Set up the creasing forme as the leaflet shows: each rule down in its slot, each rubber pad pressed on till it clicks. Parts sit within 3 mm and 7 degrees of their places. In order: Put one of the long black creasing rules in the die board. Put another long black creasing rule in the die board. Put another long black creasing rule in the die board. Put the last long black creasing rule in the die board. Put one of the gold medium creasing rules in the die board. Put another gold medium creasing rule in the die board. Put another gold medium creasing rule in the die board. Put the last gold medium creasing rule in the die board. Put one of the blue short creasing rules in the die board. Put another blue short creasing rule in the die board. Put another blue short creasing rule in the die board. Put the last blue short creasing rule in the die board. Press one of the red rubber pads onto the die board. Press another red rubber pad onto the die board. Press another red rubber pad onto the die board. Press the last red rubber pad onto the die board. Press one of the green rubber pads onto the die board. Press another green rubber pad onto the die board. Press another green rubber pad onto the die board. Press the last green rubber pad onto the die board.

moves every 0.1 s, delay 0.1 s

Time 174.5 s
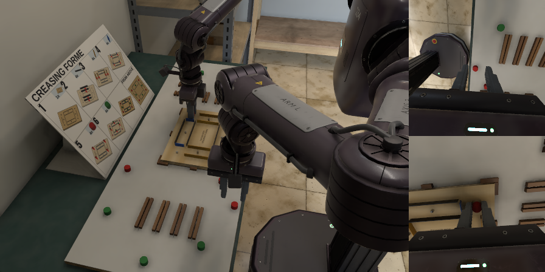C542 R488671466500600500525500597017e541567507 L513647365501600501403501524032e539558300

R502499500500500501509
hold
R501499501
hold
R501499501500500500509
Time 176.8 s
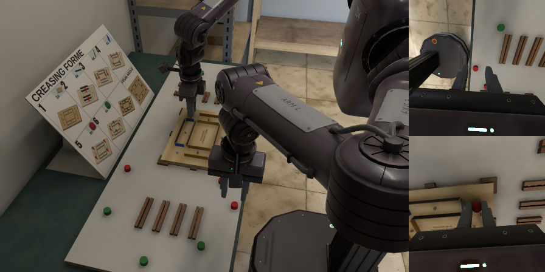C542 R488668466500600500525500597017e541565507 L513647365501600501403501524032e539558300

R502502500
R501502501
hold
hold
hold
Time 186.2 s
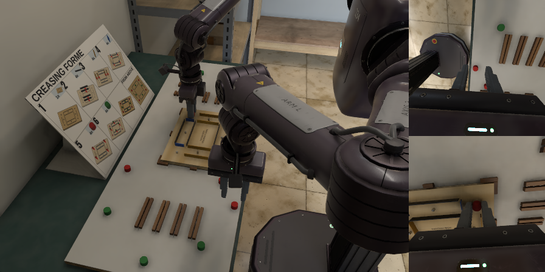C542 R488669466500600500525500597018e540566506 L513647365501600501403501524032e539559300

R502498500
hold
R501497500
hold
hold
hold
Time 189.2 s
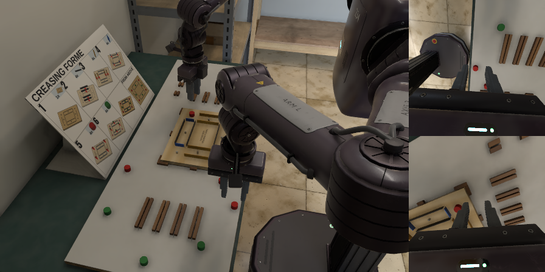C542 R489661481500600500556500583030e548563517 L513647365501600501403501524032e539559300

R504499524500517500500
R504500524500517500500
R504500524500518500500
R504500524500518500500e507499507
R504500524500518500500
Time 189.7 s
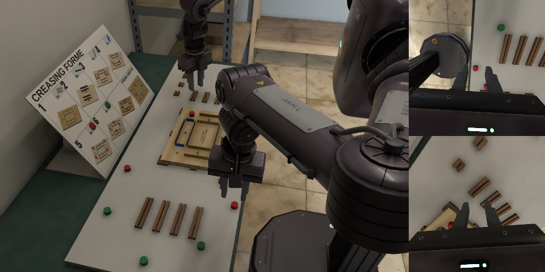C542 R491661494500600500581500559030e554564524 L513647365501600501403501524032e539559300

R504499524501517500500
R504498524501517500500
R503498526500518500500
R503499527500518500500
R504499527500517500500
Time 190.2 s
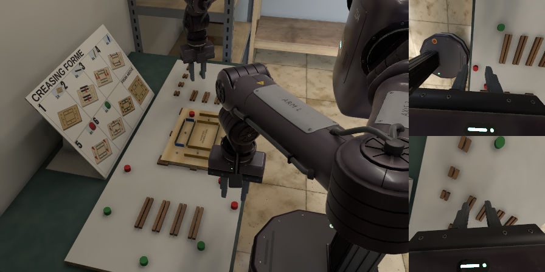C542 R493661508500600500596500528030e559565529 L513647365501600501403501524032e540559300

R504499528500517500500
R504500530500518500500
R505501530500518500500
R505504530500516500500
R505509530500515500500
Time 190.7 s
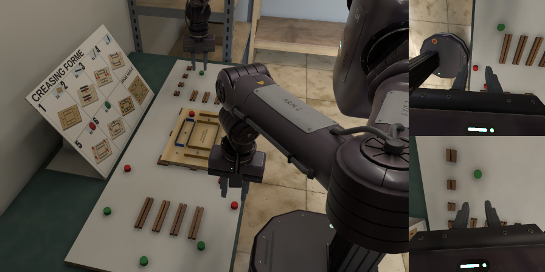C542 R494661524501600500600499494030e564566533 L513647365501600501403501524032e540559300

R505511525501512500500
R504511518501508501500
R502508509500504501500
R501505502
R500503499
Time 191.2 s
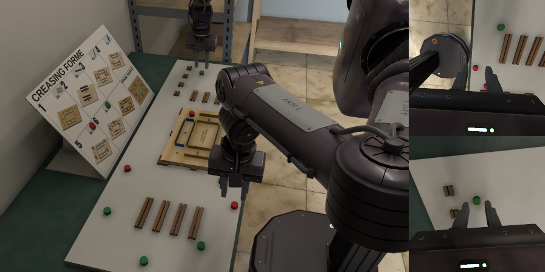C542 R496667537500600500597500475030e566570534 L513647365501600501403501524032e539559300

R501504499
hold
hold
R501499499
hold
hold
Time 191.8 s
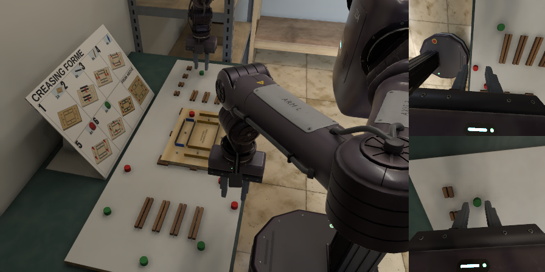C542 R496668536500600500597500475030e566571534 L513647365501600501403501524032e539559300

hold
R501499499
hold
R501499499
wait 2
L500500507500500500503
L499502516
L498505524
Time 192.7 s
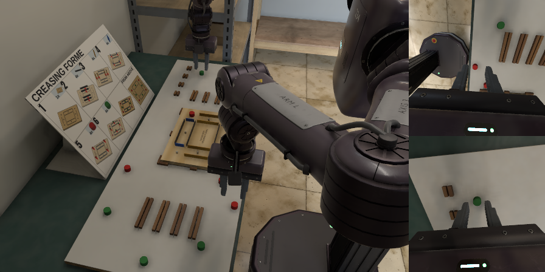C542 R496668536500600500597500475030e566571534 L513647367501600501403501524032e538558301

R501500500 L496508531
L496512533501500500495
L497516533
L497520532e470501536
L497522530500500501505
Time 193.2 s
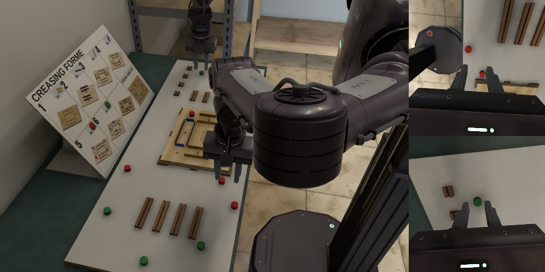C542 R496668536500600500597500475030e566571534 L511654385502600501403502524031e522556316

L498524526
L499525522
L499521515
L500516508
L501511503
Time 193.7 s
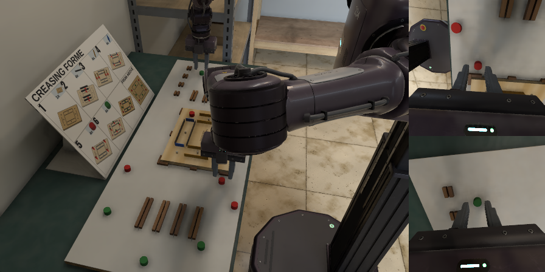C542 R496668536500600500597500475030e565570534 L509667397501600500403501524030e512561332

L500508500
L501507499
L501507499
L500506499
L500504499
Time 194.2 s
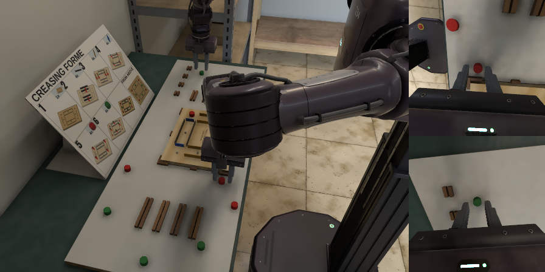C542 R496668536500600500597500475030e565570534 L509672398501600501403501524030e510564334

L501503499
L501503499
hold
hold
L501499499500500500470
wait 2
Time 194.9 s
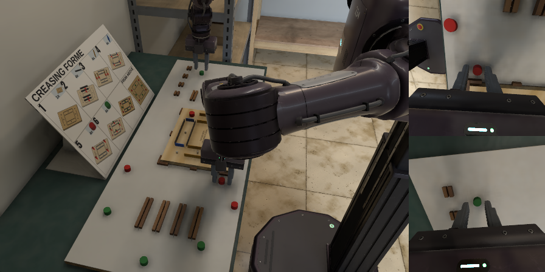C542 R496668536500600500597500475030e565570534 L509673398501600501403501524030e510565335

hold
hold
hold
hold
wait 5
L501494499e500494501
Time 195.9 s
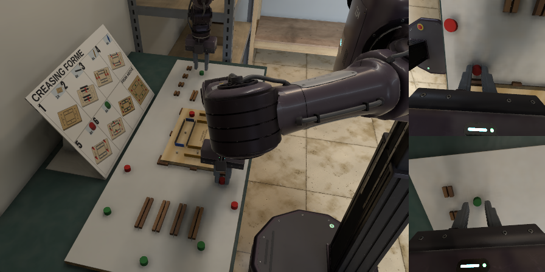C542 R496668536500600500597500475030e565570534 L509673398501600501403501524017e510565335

L501488499
L501482502500504500500
L502478506500508500500
L504477515500512500500
L505480523500516500500
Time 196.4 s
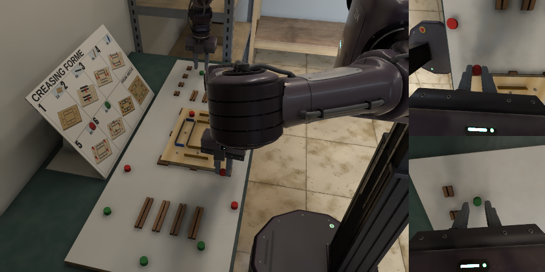C542 R496668536500600500597500475030e566571534 L510665400501600501405501532017e511561335

L504488526500518500500
L503496525500517500500
L503499523500517500500e494495526
Re495498497 L504499521501518500500
L503498519501518500500
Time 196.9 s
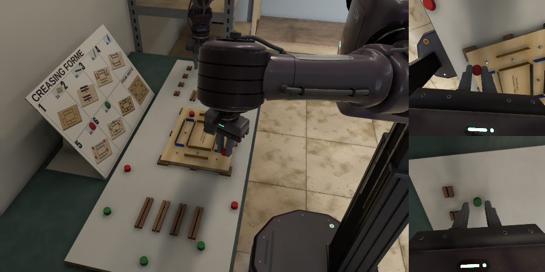C542 R496669536500600500597500475030e566571534 L511660414501600500422501562017e507557348

L503499518500517500500
L502499519500517500500
L502499520500517500500
L503499520500518500500
L503499520501518501500
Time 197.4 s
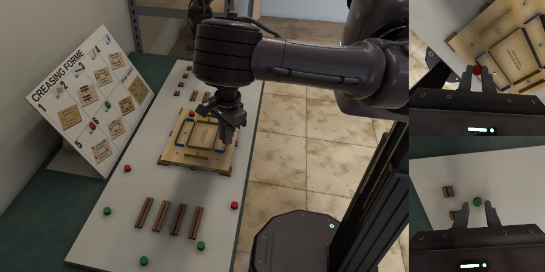C542 R496668536500600500597500475030e565570534 L513660426502600499447502585017e506555360

L503499520501517501500
L503499521500517500500
L503499522500517500500
L503499522500518500500
L504499523501518500500
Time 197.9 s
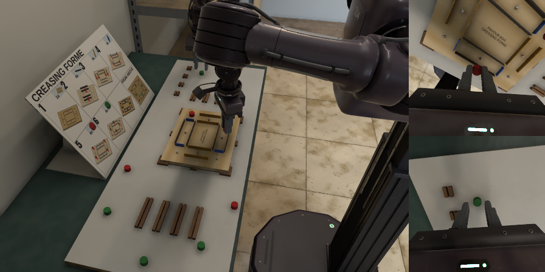C542 R496668536500600500597500475030e565570534 L514660438501600499479501598017e507554372

L504499524501517500500
L504499524500517501500
L504500525500517501500e509498529
L505504524500515500500
L504507521501512500500
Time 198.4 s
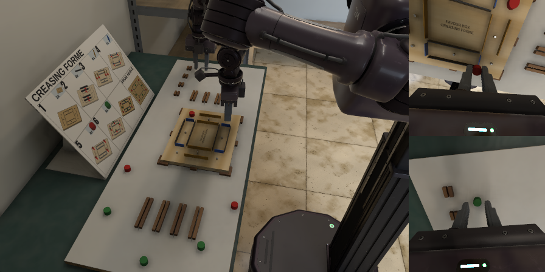C542 R496668536500600500597500475030e565570534 L516660452500600499512501599017e511553386

L503508516501508500500
L502506510500505500500
L501505505500503500500
L501505501
L501505499
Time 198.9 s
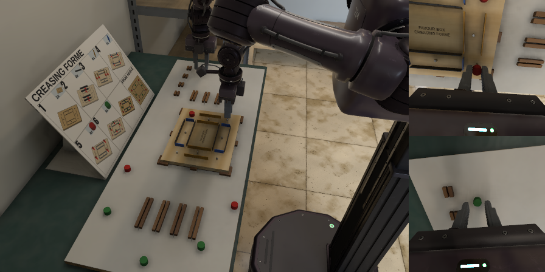C542 R496668536500600500597500475030e565570534 L517664459501600498524501597017e514556395

L500505499
L500504499
hold
L501501498
hold
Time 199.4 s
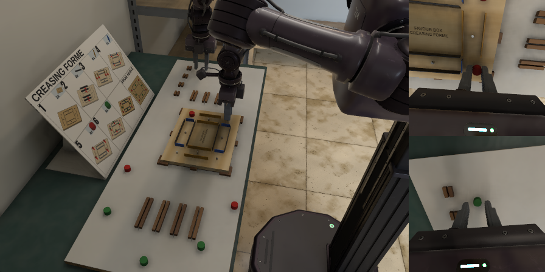C542 R496668536500600500597500475030e565570534 L517667460501600499524501597017e514558396

hold
L501500499
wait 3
L500500499
L500501499
hold
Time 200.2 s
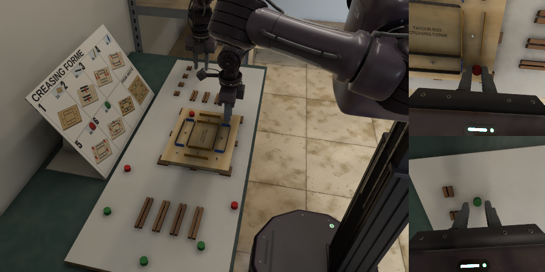C542 R496668536500600500597500475030e565570534 L517667460501600499524501597017e514558396

hold
L501500498
L501502498
L501503499
hold
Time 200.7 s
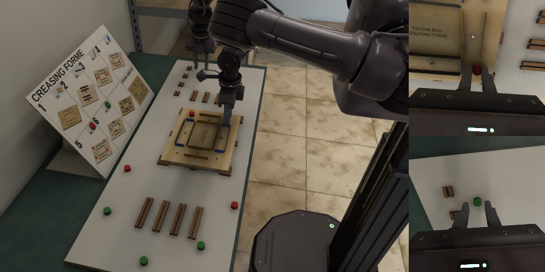C542 R496668536500600500597500475030e565570534 L517668459501600499524501597017e514559396

L500501499
hold
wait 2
L500501499
L500502499
L500503499
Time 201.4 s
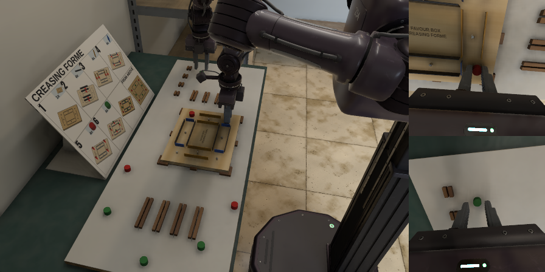C542 R496668536500600500597500475030e565570534 L517669459501600499524501597017e514560396

L500503499
L500504500
L500505500
hold
hold
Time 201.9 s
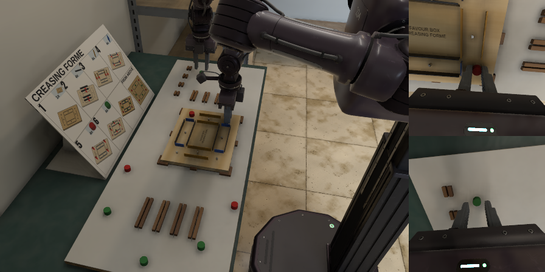C542 R496668536500600500597500475030e565570534 L517670459501600499524501597017e514560397

hold
hold
L500504500
L501503500
L500501500
L500500500
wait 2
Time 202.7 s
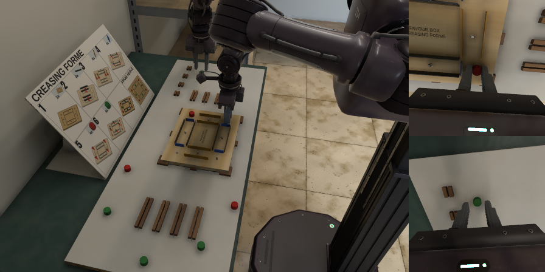C542 R496668536500600500597500475030e565570534 L517670459501600498524502597017e514560397

L500499500501500501509
hold
hold
hold
L501498500500500500509
hold
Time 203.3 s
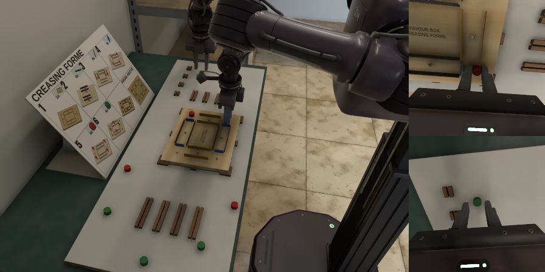C542 R496668536500600500597500475030e565570534 L517670459500600498524501597017e514560397

L501497500
L501496500
L501496500501500500509
L501496499
hold
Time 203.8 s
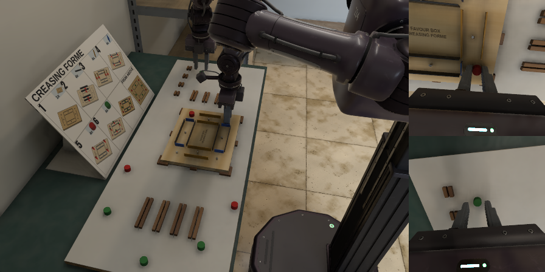C542 R496668536500600500597500475030e565570534 L517669459501600498524502597018e514560397

hold
hold
L502499499500500500515
L502499499500500500506
L501499499500500500497
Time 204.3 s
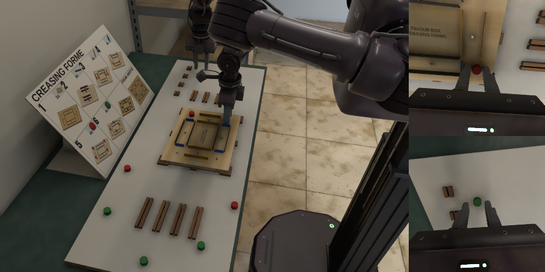C542 R496668536500600500597500475030e566570534 L517669460501600499524501597031e514559396

hold
hold
L501500498500500500497
hold
hold
L500499499500500500509
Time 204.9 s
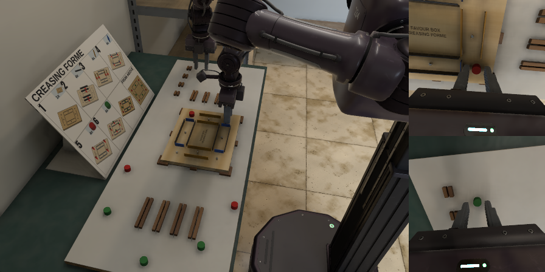C542 R496668536500600500597500475030e565570534 L517669460501600498524501597028e514559396

L500499499500500500497
hold
hold
hold
hold
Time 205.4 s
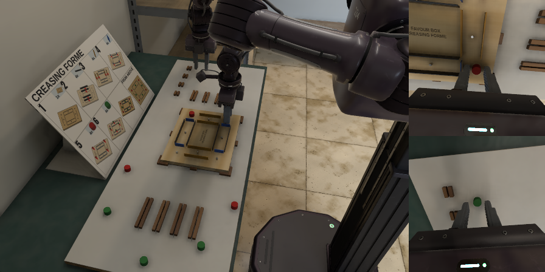C542 R496668536500600500597500475030e565570534 L517669460501600498524501597022e514559396

hold
hold
L501494498
L501489498501500500508
L501486496
L500484491
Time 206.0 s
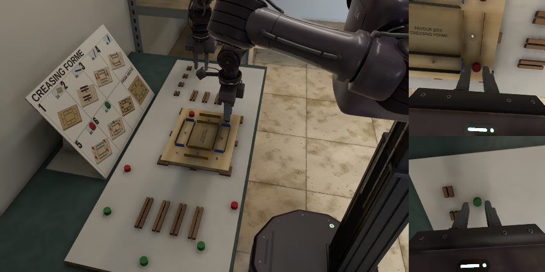C542 R496668536500600500597500475030e565570534 L517666459501600499524501597022e514558395

L500486480e497486486
L501490468
L502493461
L501497459
L500500459
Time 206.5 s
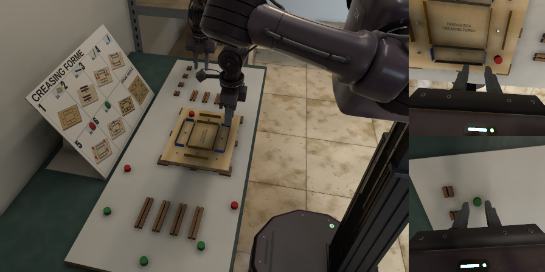C542 R496668536500600500597500475030e566570534 L517660445501600499524500597030e510551383

L500500459
L501500459
L502500458
L501500457e502494468
L501500458
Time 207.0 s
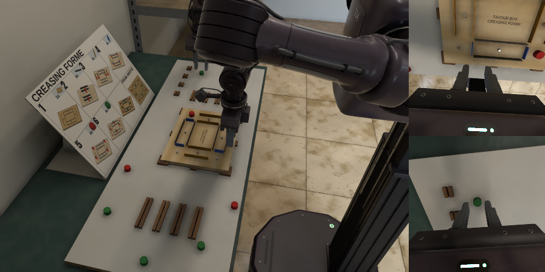C542 R496668536500600500597500475030e566570534 L517660422501600499524500597030e508549363

L501500459
L501501459e506504461
L501501459e508513456
L502500458e512519451
L502500458e517521450
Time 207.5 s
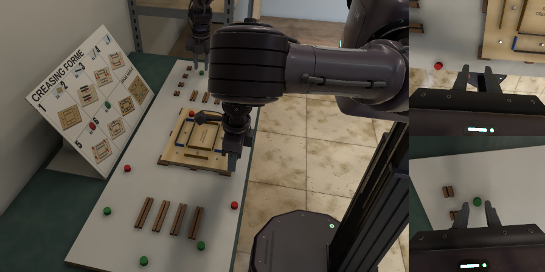C542 R496668536500600500597500475030e565570534 L516661399501600499524500597030e511549340

L502501460e521522453
L502509464e521526460
L501516469e518526470
L501517477
L500513485499500501500
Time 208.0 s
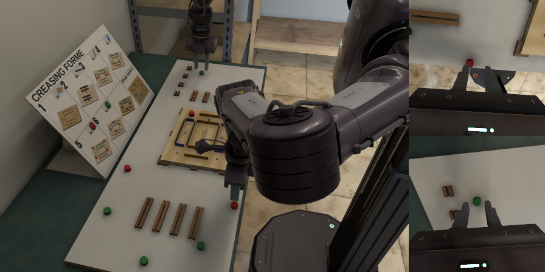C542 R496668536500600500597500475030e565570534 L517665380501600499524500597030e522562315

L501509493
L501506499
L501505500
L500505499
L500505499
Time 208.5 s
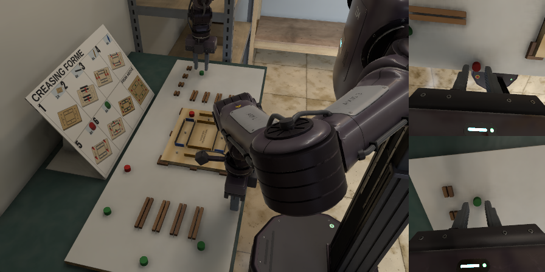C542 R496668536500600500597500475030e565570534 L516670377500600498524501597030e523565313

L501505500
L501505500e499507501
L501505499
hold
L501500500
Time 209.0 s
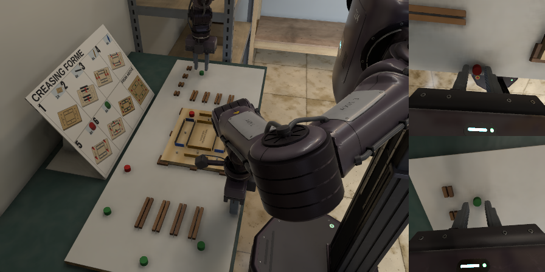C542 R496668536500600500597500475030e566570534 L516673377500600498524501597030e523567313

L501500500500500500470
hold
hold
hold
hold
hold
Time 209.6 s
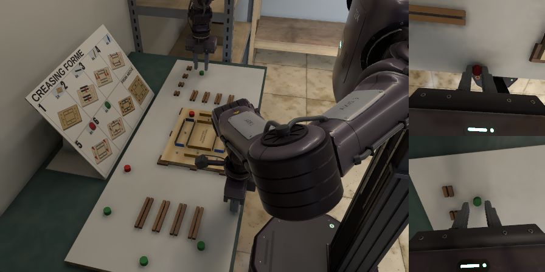C542 R496668536500600500597500475030e566570534 L516673377501600498524501597017e523567313

hold
hold
L501494500
L501488500
L500483502
L499479506
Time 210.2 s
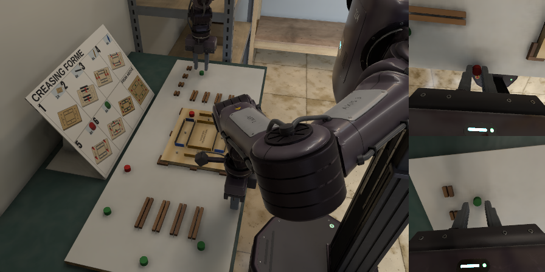C542 R496668536500600500597500475030e566570534 L516670377501600499524501597017e524566313

L497477515
L494479525
L491487531
L491495534
L491499535
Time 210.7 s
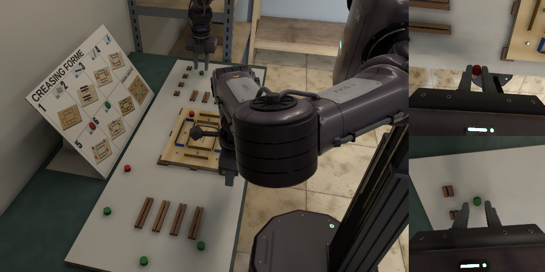C542 R496668536500600500597500475030e565570534 L513660390501600498524502597017e518562321

L491498535501500500500
L491498535
L492500533
L493503528
L494507522
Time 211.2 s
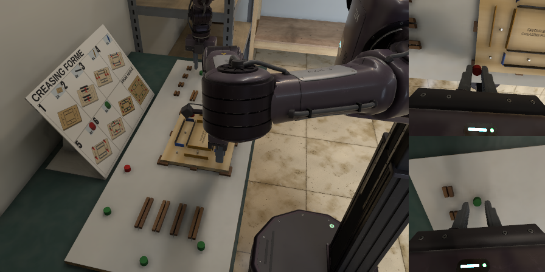C542 R496668536500600500597500475030e566570534 L508660409501600498524501597017e509562340

L496507515e495502519
L498506509
L500505504
L501505500
L500505499
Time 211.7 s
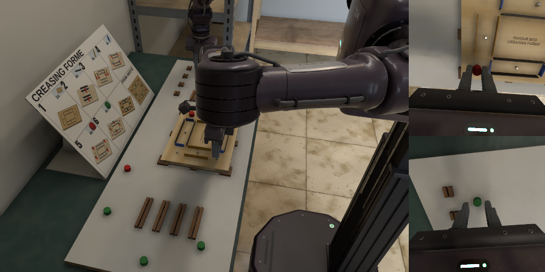C542 R496668536500600500597500475030e565570534 L506664416501600499524501597017e506564349

L500505499
L501503499
L501502499
hold
L501501498
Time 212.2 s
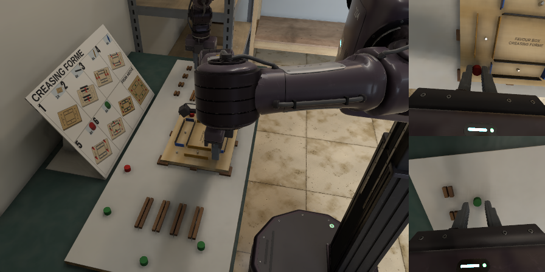C542 R496668536500600500597500475030e565570534 L506666416501600499524501597017e506565349

hold
hold
hold
L502501499
L503502498
L502502498
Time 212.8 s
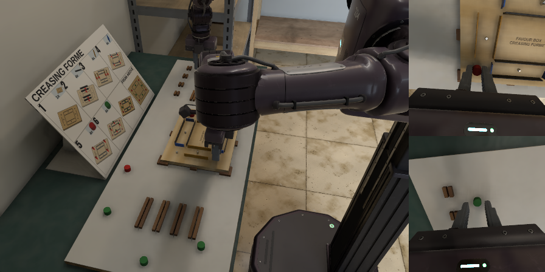C542 R496668536500600500597500475030e566570534 L506667416501600499524501597017e506566349

hold
L501501499
L501502499
L501502499
L501502499
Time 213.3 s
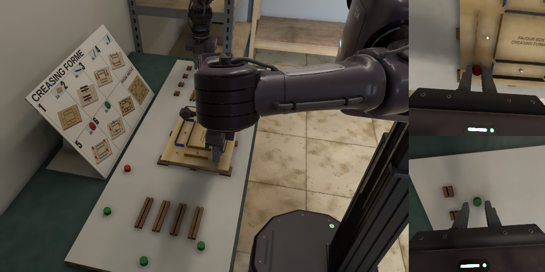C542 R496668536500600500597500475030e565570534 L507668416501600499524501597017e506567349

hold
hold
hold
L500501499
L500503499
L501503499
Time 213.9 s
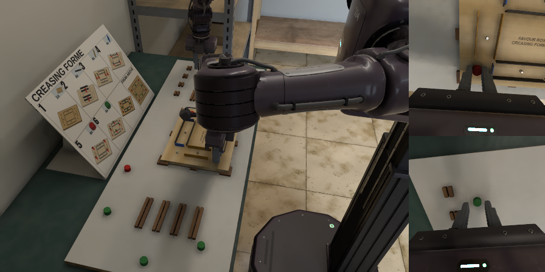C542 R496668536500600500597500475030e565570534 L507669416501600499524501597017e506567349

L501503499
L501505499
L501506499
hold
hold
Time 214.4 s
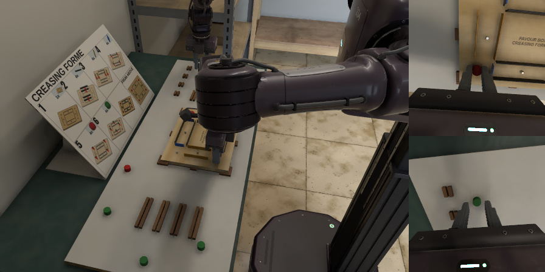C542 R496668536500600500597500475030e565570534 L507670416500600499524501597017e506568350

hold
hold
L501504499
L501503499
L501502499
L501501499
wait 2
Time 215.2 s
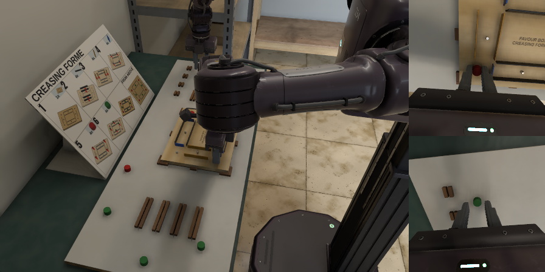C542 R496668536500600500597500475030e565570534 L507670416501600499524501597017e506568350

L501500499500500500509
hold
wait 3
L501498499500500500509
hold
L501497499500500500509
